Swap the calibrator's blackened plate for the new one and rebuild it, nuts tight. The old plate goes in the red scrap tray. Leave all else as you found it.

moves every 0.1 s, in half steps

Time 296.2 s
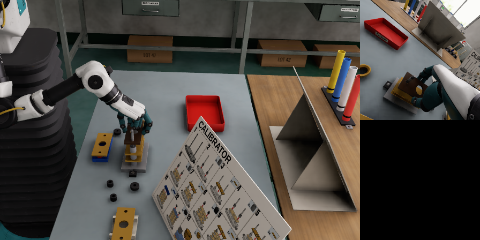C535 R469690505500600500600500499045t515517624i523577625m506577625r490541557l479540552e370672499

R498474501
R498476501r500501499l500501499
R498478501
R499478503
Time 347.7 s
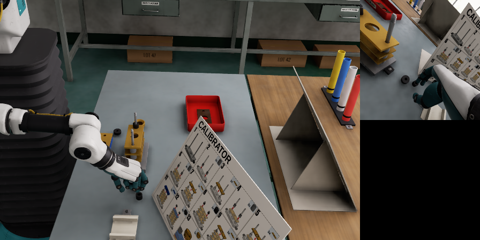C535 R470709457500600501598500517028t515526624i524569625m506570625r490540565l479539559e369647468

R539500507498522501500i500501500
R530502507500516500500
R516506505499510498500
R506508504
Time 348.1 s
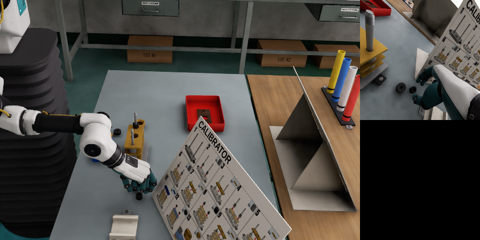C535 R476710458500600501600500507031t515524624i523570625m506570625r490540566l478539560e374653475

R499506503
hold
hold
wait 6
R498504501
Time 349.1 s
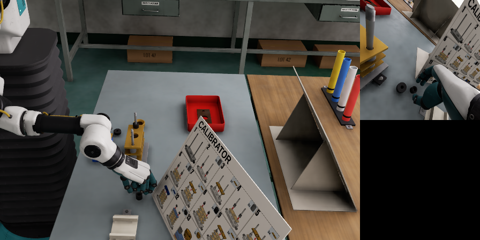C535 R476711458500600500600500508031t515524624i523570625m506570625r490540566l478539560e375654476

R498512501
R499518503
R502518504
R502518504
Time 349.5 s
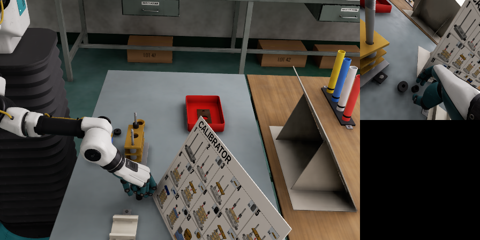C535 R476714458500600500600500508031t515524624i523570625m506570625r490540566l478539560e375656478

R501516502
hold
hold
R499496503
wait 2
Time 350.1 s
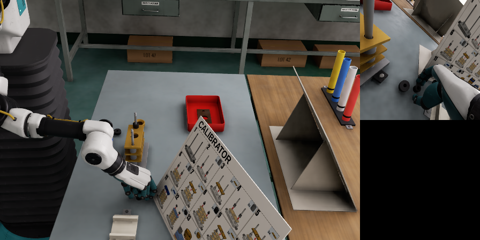C535 R476717458500600500600500508031t515524624i523570625m506570625r490540566l478539560e376657479

Rt500504500i500496500m500496500
hold
Ri500495500m500496500
Rt500503500i500495500m500496500
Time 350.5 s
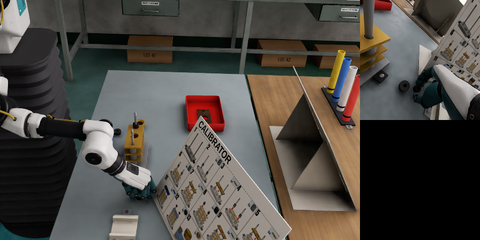C535 R476717458500600500600500508022t515528624i523565625m506565625r490540566l478539560e376657479

Rt500503500i500495500m500496500
Rt500503500i500495500m500496500
Rt500503500i500495500m500496500
Rt500503500i500495500m500496500
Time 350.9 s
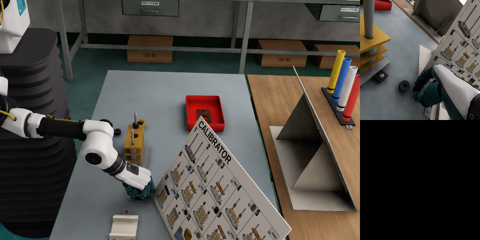C535 R476717458500600500600500508015t515530624i524560626m506560625r490540566l478539560e376657479

Rt500499500i500500499m500496500
Rt500498500m500496500
Rt500503500i500497500m501500500
Rt501509498i499495499m500500499r500500499l501500498
